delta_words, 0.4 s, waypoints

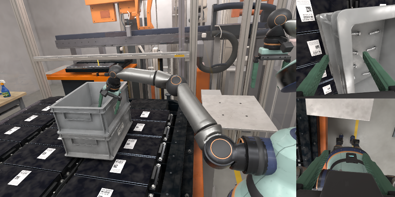R 430 264 655, 0 100 0, 97 0 -24, 80. L -245 421 863, -36 91 22, -90 -40 18, 80. Camera 524, -3 40 92, 100 7 0

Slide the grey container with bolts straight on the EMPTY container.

R right 0 L right 45 up 66 near 40 tipaway 2 tipleft 8
